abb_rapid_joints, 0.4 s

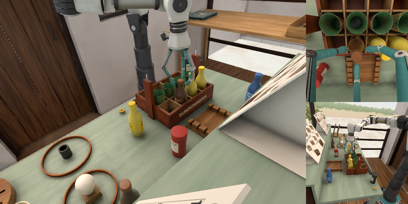R joints 56 78 -67 116 78 -82 -3, 471 -442 172, 3 1 -100, 77 64 3, 50, tips 0 -31 199, 27 16 199, -27 16 200. Torso joints 491. Base. Camera 719 -1056 566, -43 67 -60, 87 48 -9
MoveAbsJ [55.8,78.0,-66.7,115.7,78.4,-81.9,-2.9], vmax, fine, tool0;
g_MoveTo 49.5;
Set_thumb [0.0,-31.1,199.5];
Set_index [26.6,15.8,199.2];
Set_middle [-27.3,15.6,199.9];
Set_torso [491.4];
Set_base [0.0,0.0,0.0];

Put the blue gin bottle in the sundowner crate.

MoveAbsJ [64.2,73.7,-66.5,113.1,82.1,-90.0,5.8], vmax, fine, tool0;
g_MoveTo 49.9;
Set_thumb [0.0,-31.8,199.0];
Set_index [26.2,15.4,199.2];
Set_middle [-27.5,15.6,199.9];
Set_torso [489.8];
Set_base [0.1,-0.1,0.0];
